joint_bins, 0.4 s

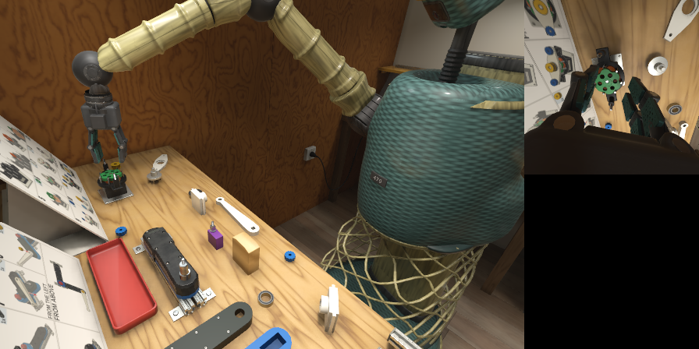R joints 135 12 6 72 -15 -62 103, 914 -328 127, 4 -2 -100, -98 18 -4, 52. Torso joints 455. Base. Camera 814 501 485, -37 -79 -49, -92 40 4

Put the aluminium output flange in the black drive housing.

158 135 114 183 120 172 139 81 128 128 128 128
